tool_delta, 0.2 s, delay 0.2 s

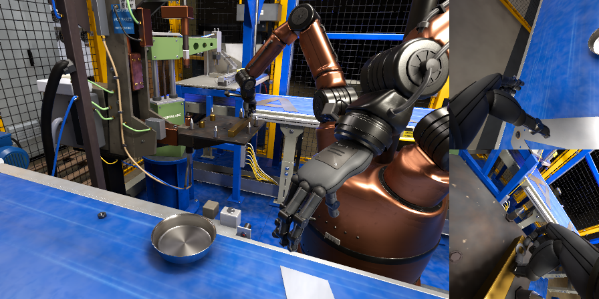R 117 346 1235, 1 100 1, 36 -1 93, 11, tips 14 22 90, 15 55 91, 5 37 62, -8 34 55. L 117 224 296, 0 100 0, 86 0 50, 81, tips 13 10 103, 18 -89 104, 3 -89 105, -11 -90 102. Camera 463, 1 38 92, 100 -2 0

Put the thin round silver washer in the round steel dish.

R499500500500500500489t500504499i500496499m500500496r500500496 L500500500
